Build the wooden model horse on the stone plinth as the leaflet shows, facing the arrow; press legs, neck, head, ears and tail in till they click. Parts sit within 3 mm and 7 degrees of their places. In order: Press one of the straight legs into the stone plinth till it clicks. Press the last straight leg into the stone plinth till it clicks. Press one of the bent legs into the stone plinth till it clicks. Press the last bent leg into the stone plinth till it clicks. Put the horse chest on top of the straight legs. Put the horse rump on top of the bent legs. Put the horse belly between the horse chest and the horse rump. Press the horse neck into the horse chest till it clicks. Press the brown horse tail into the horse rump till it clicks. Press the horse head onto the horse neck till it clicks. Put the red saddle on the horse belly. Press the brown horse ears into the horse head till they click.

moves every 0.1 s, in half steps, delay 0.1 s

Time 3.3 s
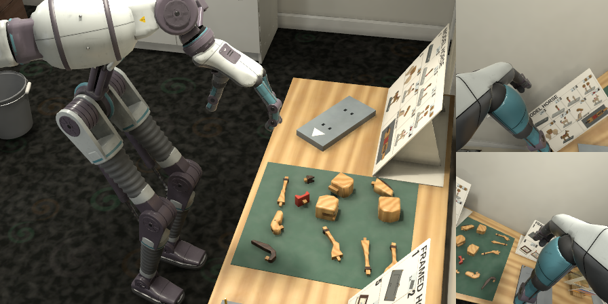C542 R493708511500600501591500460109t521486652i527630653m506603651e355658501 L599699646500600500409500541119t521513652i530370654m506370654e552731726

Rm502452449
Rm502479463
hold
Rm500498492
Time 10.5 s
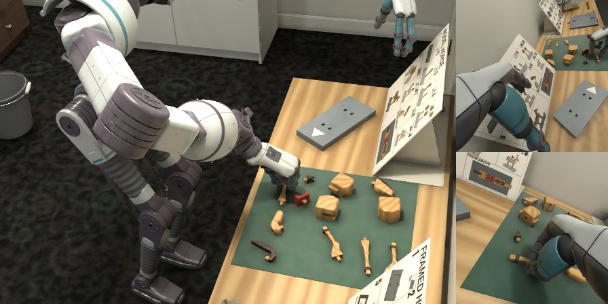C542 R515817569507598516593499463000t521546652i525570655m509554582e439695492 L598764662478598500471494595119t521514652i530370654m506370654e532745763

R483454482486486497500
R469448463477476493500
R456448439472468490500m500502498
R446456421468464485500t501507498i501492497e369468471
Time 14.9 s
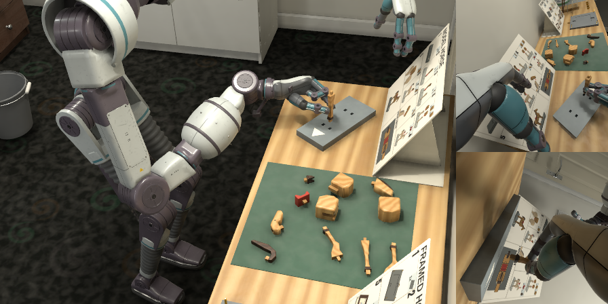C542 R551802632571517432570482569000t521546653i524570655m509556579e417823573 L598764662478598500471494595119t521514652i530370654m506370654e532745763

hold
hold
hold
hold
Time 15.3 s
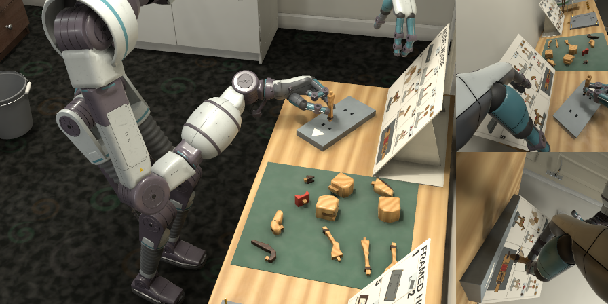C542 R551802632571517432570482569000t522546653i524570655m509556579e417823573 L598764662478598500471494595119t521514652i530370654m506370654e532745763

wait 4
R500502500498502502500
R500504498494506501500
R500506498491506502500
R500508498
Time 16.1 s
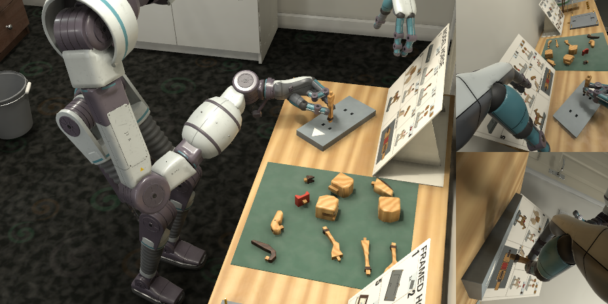C542 R551802632569515429572486567000t522546653i524570655m509556579e417823574 L598764662478598500471494595119t521514652i530370654m506370654e532745763

R500508498498502500500
R498510500
R498510500
R500510500
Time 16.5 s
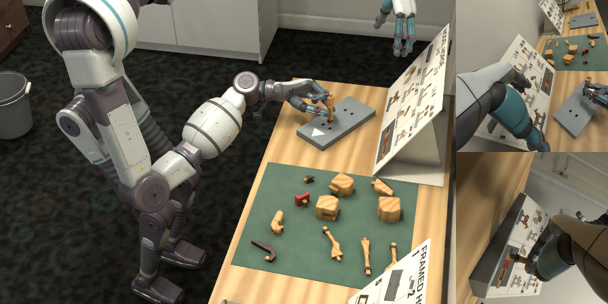C542 R551804631568514429573486567000t522546653i524570655m509556579e416823575 L598764662478598500471494595119t521514652i530370654m506370654e532745763

R500510500
R500510500
R500510500
R500510500
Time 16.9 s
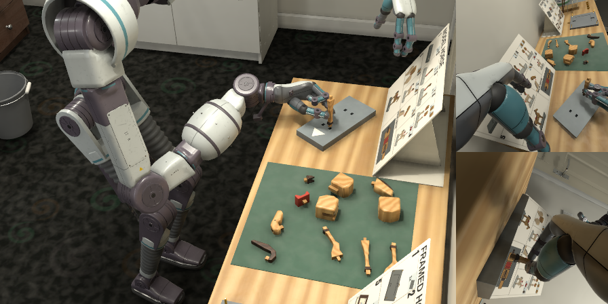C542 R551806631568514429573486567000t522546653i524570655m509556579e416823575 L598764662478598500471494595119t521514652i530370654m506370654e532745763

R500510500
R500508500
R500506500
R500504500
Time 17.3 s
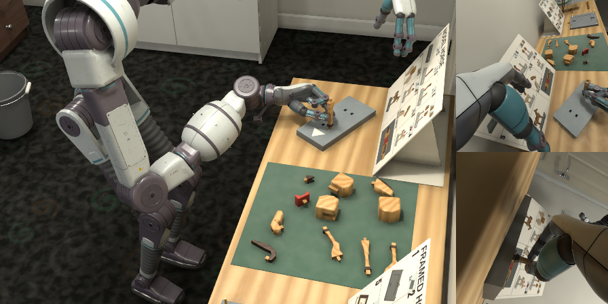C542 R551808631568514429573486567000t522546653i524570655m509556579e415823575 L598764662478598500471494595119t521514652i530370654m506370654e532745763

R500504500
R500506500
R500506500
R500506500
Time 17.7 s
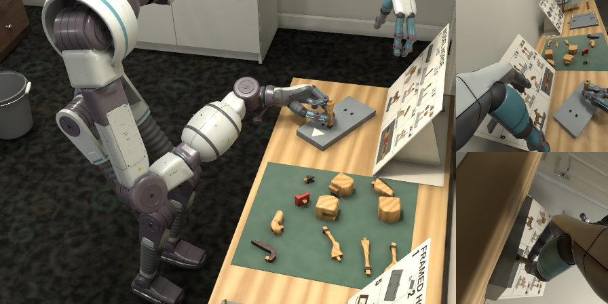C542 R551809631568514429573486567000t522546653i524570655m509556579e415823575 L598764662478598500471494595119t521514652i530370654m506370654e532745763

R500506500
R500506500
R500506500
R500506500e503498495
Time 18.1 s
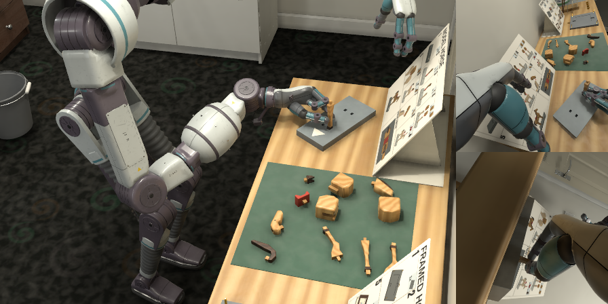C542 R551810631568514429573486567000t522546653i524570655m509556579e414824575 L598764662478598500471494595119t521514652i530370654m506370654e532745763

R500506500
R500506500
R500500500
hold
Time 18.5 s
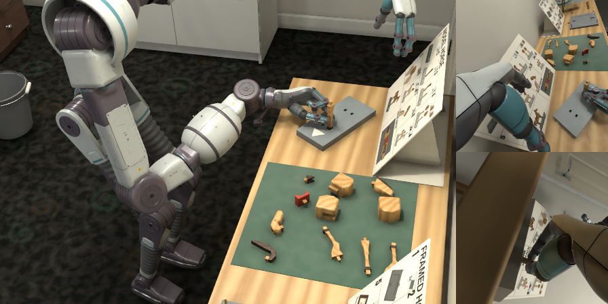C542 R551811631569514429573486567000t521546652i524570655m509556579e415823574 L598764662478598500471494595119t521514652i530370654m506370654e532745763

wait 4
R500498500i501494498
Rt501503499i501497499
Rt499500500i500501500
Rt500499500
R500498502t500499500
R497498503t500499500i500501500
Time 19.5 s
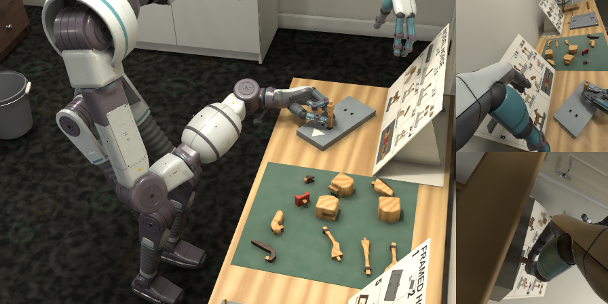C542 R551810632568514429573486567000t521544653i524571655m509556579e415823574 L598764662478598500471494595119t521514652i530370654m506370654e532745763

R492496508t500498500i500502500
R487496514t500494500i499507500m500500502
R482494519t500493500i499508500
R477492520500498502500t500494500m500498508
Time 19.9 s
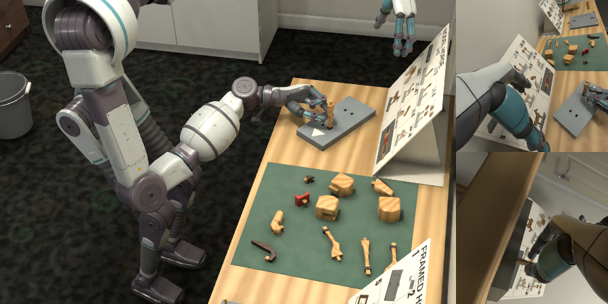C542 R548809635569515429573486567009t521538653i524578655m509556580e413824576 L598764662478598500471494595119t521514652i530370654m506370654e532745763

R471490512495488511500m500496508
R468488497489478520500m500499508e500484436
R467486474484470527500m500501506e510468398
R469486456481468533500m500502505e521450376
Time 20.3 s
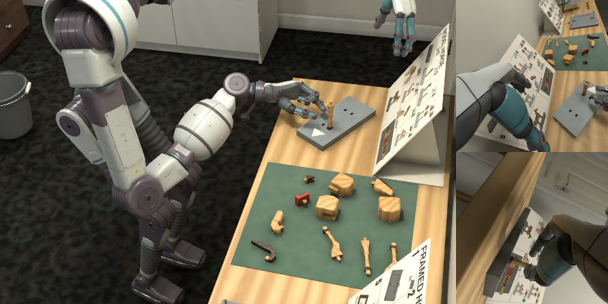C542 R541807633577520440561503579010t521536653i524580655m509554590e413821565 L598764662478598500471494595119t521514652i530370654m506370654e532745763

R472486443478466534500m500500503
R476484433478466536500m500500502
R480484424477468538500
R485482419477468538500
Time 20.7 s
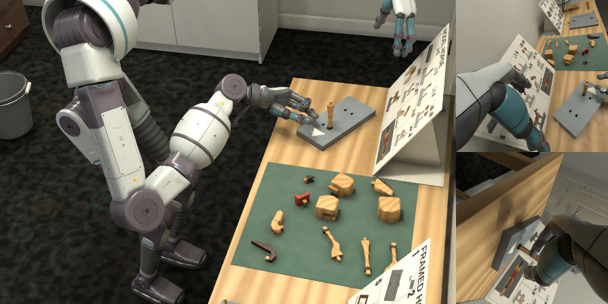C542 R537804622584529454539527588011t521536653i524580655m509554593e419805536 L598764662478598500471494595119t521514652i530370654m506370654e532745763

R489482412479468538500
R492480404479470538500
R498478397479470540500
R501478394478470542500
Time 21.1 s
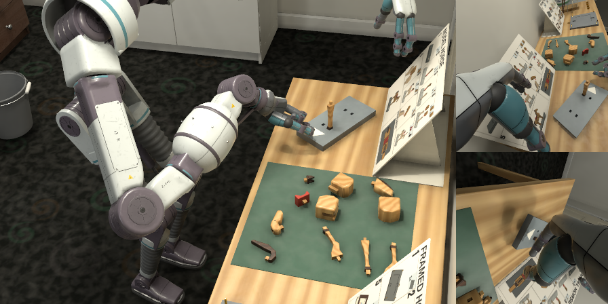C542 R535801604583544467509549587011t521536653i524580655m509554593e425778510 L598764662478598500471494595119t521514652i530370654m506370654e532745763

R505476391480472543500
R508476387482472543500
R513476384484472544500
R518478381484472544500
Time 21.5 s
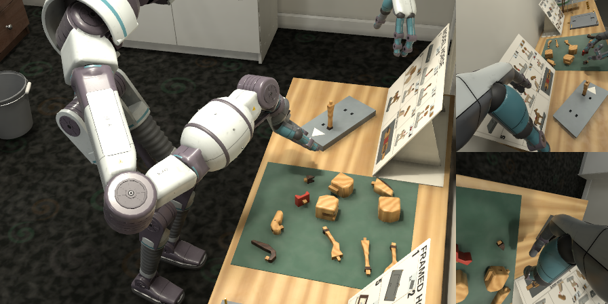C542 R536797578572566477470558576011t521536653i524580655m509554593e427754497 L598764662478598500471494595119t521514652i530370654m506370654e532745763

R522478378484472544500
R527478377486472546500
R531482378486474546500
R535486379488474545500
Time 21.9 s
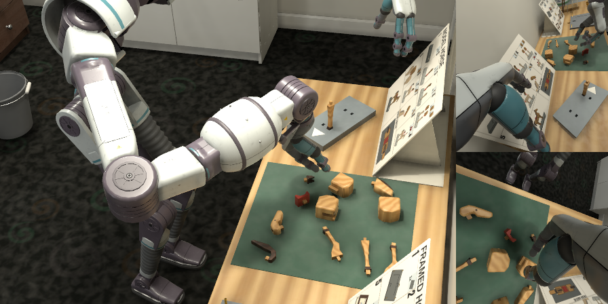C542 R540795552553583483438551560011t521536653i524580655m509554593e434741495 L598764662478598500471494595119t521514652i530370654m506370654e532745763

R539492379488474545500e574458518
R542496380490474547500
R546506383490476547500e598456538
R549518388490476545500e609436546
